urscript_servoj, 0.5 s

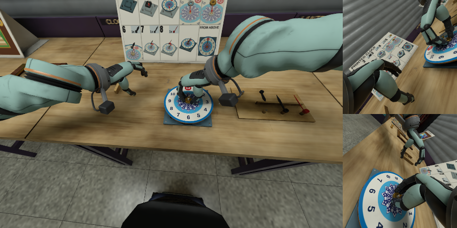R joints 125 63 -88 117 108 -52 35, 509 -11 39, 0 0 -100, 43 90 0, 14, tips 14 27 104, 20 52 105, 5 55 105. L joints 72 83 -36 137 67 -66 76, 549 154 62, 36 -19 -91, -82 41 -41, 60, tips 13 -3 104, 18 -75 105, 4 -75 105. Torso joints 74. Base. Camera 275 9 322, 53 8 -84, 10 -99 -4
servoj([2.1824, 1.0939, -1.5408, 2.0490, 1.8770, -0.9031, 0.6051]) # right
rq_move(210) # right
set_thumb([0.014, 0.027, 0.104]) # right
set_index([0.020, 0.052, 0.105]) # right
set_middle([0.005, 0.055, 0.105]) # right
servoj([1.2574, 1.4532, -0.6282, 2.3965, 1.1765, -1.1581, 1.3225]) # left
rq_move(67) # left
set_thumb([0.013, -0.003, 0.104]) # left
set_index([0.018, -0.075, 0.105]) # left
set_middle([0.004, -0.075, 0.105]) # left
set_torso([0.074])
set_base([0.000, 0.000, 0.0000])

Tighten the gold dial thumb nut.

servoj([2.2035, 1.0954, -1.5533, 2.0475, 1.8882, -0.8982, 0.6004]) # right
rq_move(255) # right
set_thumb([0.014, 0.043, 0.098]) # right
set_index([0.019, 0.046, 0.103]) # right
set_middle([0.005, 0.045, 0.101]) # right
servoj([1.2690, 1.4596, -0.6229, 2.3982, 1.1912, -1.1622, 1.3224]) # left
rq_move(66) # left
set_index([0.018, -0.076, 0.105]) # left
set_middle([0.004, -0.074, 0.105]) # left
set_torso([0.072])
set_base([0.000, 0.000, 0.0001])
